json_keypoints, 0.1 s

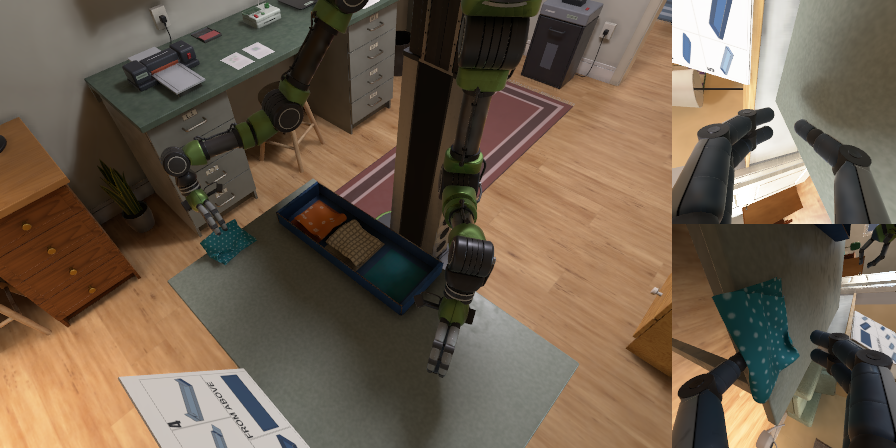R 644 -168 44, 3 86 -51, 2 51 86, 58, tips 0 -38 146, 12 37 146, -12 37 147. L 532 535 124, 83 37 -42, -38 -17 -91, 22, tips 0 20 146, 12 -19 147, -12 -19 147. Base. Camera 848 657 950, -39 -51 -77, -74 67 -7
{"right": {"points": [640.0, -271.4, 104.8, 643.6, -188.0, 10.2, 644.8, -148.4, 77.2], "thumb": [0.0, -38.1, 145.7], "index": [11.5, 36.7, 146.4], "middle": [-11.5, 36.9, 146.7]}, "left": {"points": [432.0, 490.9, 174.0, 523.5, 531.5, 104.7, 539.7, 538.8, 143.0], "thumb": [0.0, 20.2, 145.7], "index": [11.5, -19.1, 146.6], "middle": [-11.5, -19.1, 146.7]}, "base": [0.0, 0.0, 0.000]}

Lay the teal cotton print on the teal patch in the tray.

{"right": {"points": [639.7, -267.4, 108.9, 643.3, -184.1, 14.1, 644.5, -144.2, 81.6], "thumb": [0.0, -37.6, 144.9], "index": [11.5, 37.0, 146.0], "middle": [-11.5, 37.3, 146.3]}, "left": {"points": [431.8, 491.0, 174.1, 523.3, 531.5, 104.6, 539.6, 538.9, 143.2], "thumb": [0.0, 21.1, 145.9], "index": [11.5, -19.8, 146.5], "middle": [-11.5, -19.0, 147.1]}}
